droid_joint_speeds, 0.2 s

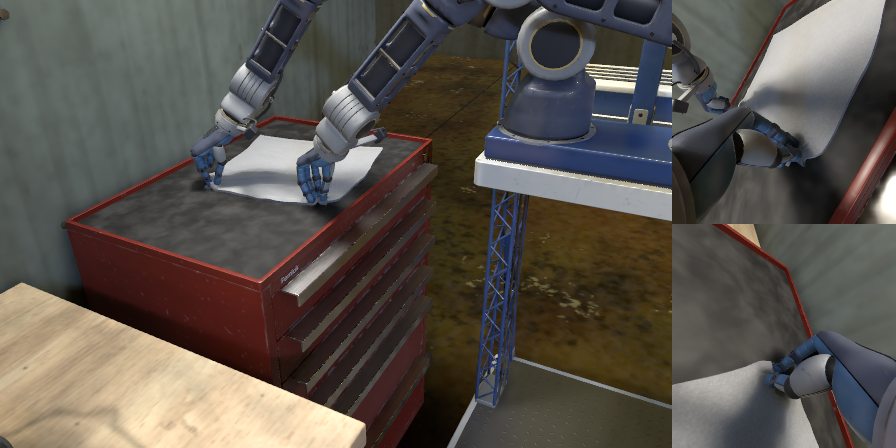R joints 79 63 0 82 87 16 -108, 382 -756 15, 0 -1 -100, 61 -79 1, 0, tips 14 30 104, 14 43 105, 5 38 53, -9 36 47. L joints -70 65 3 75 -114 -20 84, 345 -512 17, 0 -1 -100, 28 96 -1, 0, tips 13 -33 105, 18 -45 106, 5 -44 106, -11 -38 103. Torso joints 730. Camera 1227 69 518, -75 -46 -47, -51 86 -4

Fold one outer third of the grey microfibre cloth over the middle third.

[-0.05, -0.09, -0.07, 0.04, -0.13, 0.04, 0.18, 1.00, 0.000, 0.000, 0.000, 0.000, 0.000, 0.000, 0.000, 0.000, 0.000, 0.000, 0.000, 0.000, -0.07, -0.10, -0.11, 0.03, -0.05, -0.09, 0.14, 1.00, 0.000, 0.000, 0.000, 0.000, 0.000, 0.000, 0.000, 0.000, 0.000, 0.000, 0.000, 0.000, 0.001]
